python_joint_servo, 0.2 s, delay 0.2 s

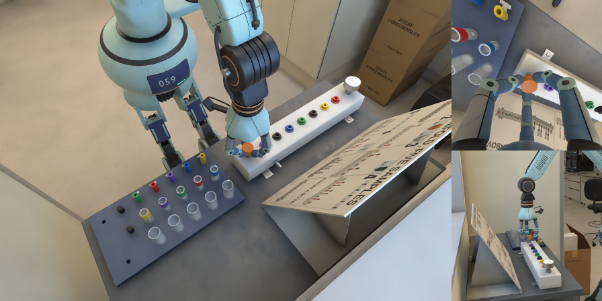R joints -1 31 106 0 36 -88, 470 8 70, 0 0 -100, 2 100 0, 20, tips 0 -14 145, 19 9 146, -16 10 146. Torso joints 280. Base. Camera 746 -203 592, -48 27 -83, 56 83 -5
arm.servo_j([-0.017, 0.537, 1.849, -0.003, 0.624, -1.528])
arm.gripper.move(0.020)
arm.move_thumb(0.000, -0.014, 0.145)
arm.move_index(0.019, 0.009, 0.146)
arm.move_middle(-0.016, 0.010, 0.146)
torso.move(0.280)
base.move(0.000, 0.000, 0.000)

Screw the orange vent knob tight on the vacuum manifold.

arm.servo_j([-0.020, 0.532, 1.856, -0.003, 0.622, -0.646])
arm.move_thumb(0.000, 0.012, 0.128)
arm.move_index(-0.018, -0.009, 0.118)
arm.move_middle(0.019, -0.010, 0.117)
